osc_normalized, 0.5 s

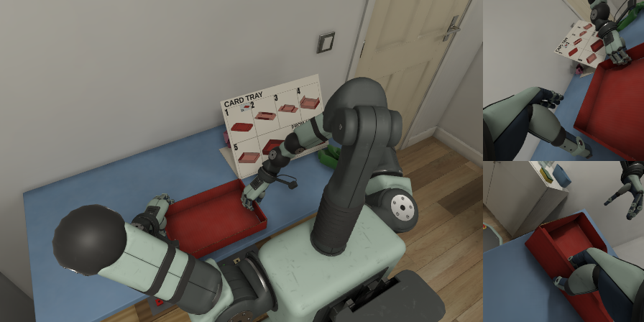R 409 -53 23, 0 0 -100, -5 100 0, 1, tips 13 35 103, 17 49 105, 4 49 105, -10 48 102. L 404 239 161, 28 -20 -94, -77 54 -34, 81, tips 13 11 103, 18 -89 104, 3 -90 105, -11 -90 102. Base. Camera -154 308 911, 62 -34 -71, -48 -88 0

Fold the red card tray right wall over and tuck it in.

[0.001, -0.004, 0.000, 0.000, 0.000, 0.000, 0.99, -0.013, -0.002, -0.004, 0.000, 0.000, 0.000, 0.000, 0.000, 0.000, 0.000, 0.000, 0.000, 0.001, -0.005, 0.001, 0.000, 0.000, 0.000, -1.00, 0.000, 0.000, 0.000, 0.000, 0.000, 0.000, 0.000, 0.000, 0.000, 0.000, 0.000, 0.000, 0.005, -0.908, 0.000]
